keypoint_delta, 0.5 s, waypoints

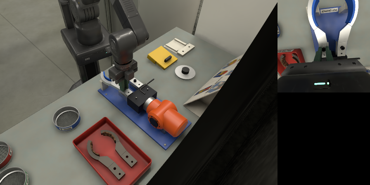R -50 627 566, 0 100 -1, 71 1 71, 12. Base. Camera 723, 1 76 65, 100 -2 0

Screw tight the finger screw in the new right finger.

R500501500495500532503499472 B500500500
